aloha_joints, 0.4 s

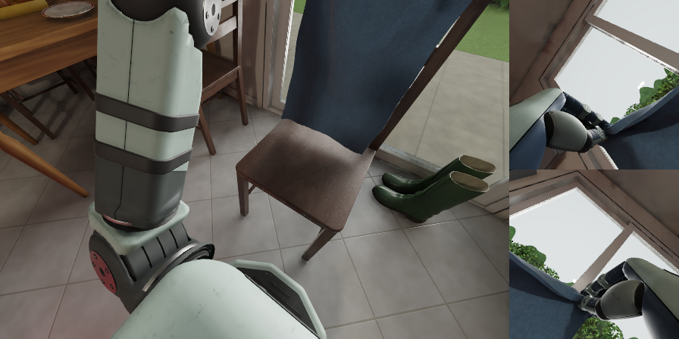R joints 136 1 48 46 9 15 -34, 734 5 1056, 90 26 -34, 33 10 94, 0, tips 15 33 105, 19 44 106, 3 40 107, -10 38 103. L joints 150 2 -22 60 -16 20 9, 725 303 1061, 94 2 -33, -33 -1 -94, 0, tips 11 -34 104, 18 -45 106, 2 -44 107, -11 -39 103. Torso joints 328. Camera 112 43 1050, 46 34 -82, 59 -81 0
[2.615, 0.034, -0.381, 1.052, -0.272, 0.344, 0.164, 0.00, 0.011, -0.034, 0.104, 0.018, -0.045, 0.106, 0.002, -0.044, 0.107, -0.011, -0.039, 0.103, 2.377, 0.011, 0.836, 0.804, 0.161, 0.257, -0.600, 0.00, 0.015, 0.033, 0.105, 0.019, 0.044, 0.106, 0.003, 0.040, 0.107, -0.010, 0.038, 0.103, 0.328]

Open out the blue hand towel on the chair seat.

[2.616, 0.033, -0.381, 1.055, -0.272, 0.346, 0.164, 0.00, 0.018, -0.072, 0.081, 0.015, -0.019, 0.093, 0.005, -0.028, 0.098, -0.010, -0.038, 0.102, 2.377, 0.011, 0.835, 0.805, 0.160, 0.258, -0.600, 0.00, 0.019, 0.073, 0.080, 0.014, 0.018, 0.092, 0.005, 0.026, 0.097, -0.010, 0.039, 0.103, 0.328]
